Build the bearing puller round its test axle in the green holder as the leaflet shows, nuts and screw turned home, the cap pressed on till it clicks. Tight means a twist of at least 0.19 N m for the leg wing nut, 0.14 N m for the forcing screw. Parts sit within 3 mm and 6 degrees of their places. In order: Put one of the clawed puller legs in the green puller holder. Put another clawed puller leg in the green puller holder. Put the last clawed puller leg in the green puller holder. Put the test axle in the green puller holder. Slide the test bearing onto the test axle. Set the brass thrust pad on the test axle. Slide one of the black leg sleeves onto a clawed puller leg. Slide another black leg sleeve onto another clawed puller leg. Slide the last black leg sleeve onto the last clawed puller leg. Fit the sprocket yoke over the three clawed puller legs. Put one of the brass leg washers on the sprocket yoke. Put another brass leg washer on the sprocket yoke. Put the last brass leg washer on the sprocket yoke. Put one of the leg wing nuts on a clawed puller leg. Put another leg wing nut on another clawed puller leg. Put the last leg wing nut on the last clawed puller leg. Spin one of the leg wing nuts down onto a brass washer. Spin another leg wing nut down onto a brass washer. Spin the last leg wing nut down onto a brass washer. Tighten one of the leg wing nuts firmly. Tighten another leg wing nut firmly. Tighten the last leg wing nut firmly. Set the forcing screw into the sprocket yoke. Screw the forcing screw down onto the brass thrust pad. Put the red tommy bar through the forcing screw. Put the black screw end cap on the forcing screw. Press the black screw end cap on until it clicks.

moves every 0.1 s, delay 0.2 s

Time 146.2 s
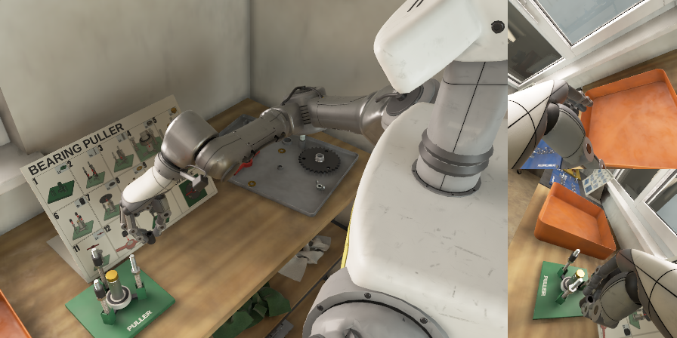C539 R445667397501600500405501468009t517538633i526564635m506563635r489547560e529638467 L389628305500600499595500468104t509510633i525388635m506387635r489387631e446625230

R492495489t499510497i499495499m500494498
R497498496t498507498i499496499m500495498
Rt498507498
R502499501500500501500t498508498m500495498
Rt498508498
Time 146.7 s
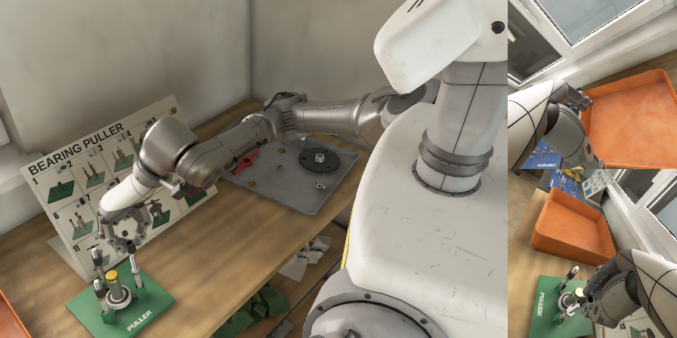C539 R440666391500600500405500468010t516537634i526564635m507563635r489547560e522638463 L389628305500600500595500468104t509510633i525388635m506387635r489387631e446625229

Rt498508498
Rt498509498
Rt498509497
R501500501t498509497
Rt498509497
